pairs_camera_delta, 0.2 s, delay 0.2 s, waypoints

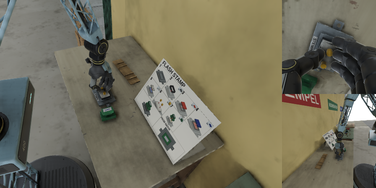R -224 -41 1018, -8 66 75, 67 -52 53, 15, tips 0 -21 176, 30 14 177, 0 17 178, -30 16 177. Base. Camera 1616, 8 -66 -75

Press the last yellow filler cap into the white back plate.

position x=+0 y=-4 z=-1 rotation rx=+0.1 ry=+0.0 rz=-0.1 grip=-9 thumb thumb_x=+0 thumb_y=+7 thumb_z=-2 index index_x=+0 index_y=-1 index_z=+0 middle middle_x=+0 middle_y=-3 middle_z=-1 ring ring_x=+0 ring_y=+0 ring_z=+0
